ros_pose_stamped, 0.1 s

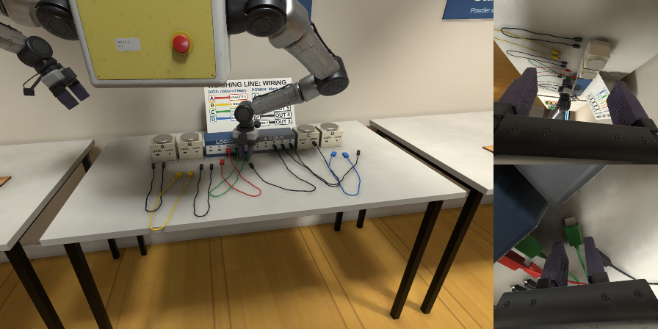R 326 -178 777, 0 0 -100, -30 -95 0, 25. L 223 384 1029, 8 -46 -88, 99 17 0, 94. Base. Camera -706 -210 1270, 88 3 -47, 2 -100 -2
right_pose: {position: {x: 0.3260, y: -0.1784, z: 0.7767}, orientation: {x: 0.988, y: -0.151, z: -0.001, w: 0.002}}
right_gripper: {position: 0.0247}
left_pose: {position: {x: 0.2228, y: 0.3842, z: 1.0294}, orientation: {x: 0.625, y: 0.742, z: -0.155, w: 0.186}}
left_gripper: {position: 0.0940}
base: {forward: 0.0000, left: 0.0000, turn_left: 0.000}

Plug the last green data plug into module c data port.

right_pose: {position: {x: 0.3278, y: -0.1793, z: 0.7637}, orientation: {x: 0.988, y: -0.151, z: -0.001, w: 0.001}}
left_pose: {position: {x: 0.2227, y: 0.3841, z: 1.0294}, orientation: {x: 0.625, y: 0.742, z: -0.155, w: 0.186}}
base: {forward: 0.0000, left: 0.0000, turn_left: 0.001}
